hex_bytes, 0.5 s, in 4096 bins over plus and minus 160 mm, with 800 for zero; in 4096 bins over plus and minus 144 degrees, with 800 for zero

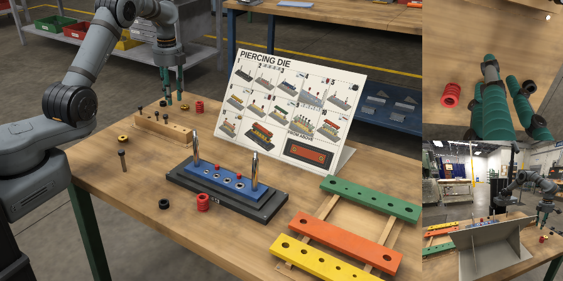R -162 611 1277, 0 100 0, -95 0 -32, 38. Base. Camera 686, -2 53 85, 100 3 0

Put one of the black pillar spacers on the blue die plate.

35A8C6805800800800B42800800800
